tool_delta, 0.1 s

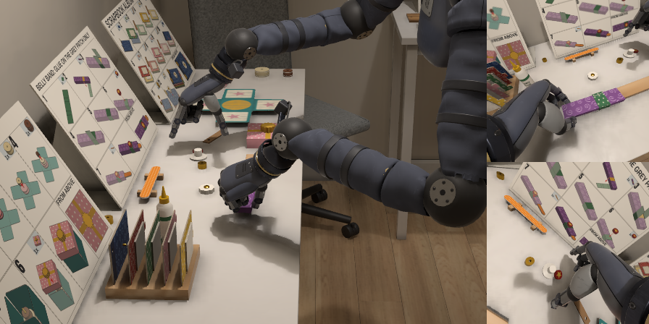R -122 688 1698, 0 100 0, -100 0 -6, 72, tips 15 -12 123, 15 106 124, 6 44 74, -10 40 66, -22 39 59. L -20 712 1391, 7 90 42, 100 -4 -7, 16, tips 14 -26 124, 15 -69 125, 6 -45 63, -10 -43 56, -22 -42 51. Camera 740, -1 41 91, 100 3 0

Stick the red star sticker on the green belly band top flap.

R500500501500500500479t500517500i500488502m500500500r500500500l500500500 L500500500500500500485t500493498i501507499m500501500r500500500l501501501
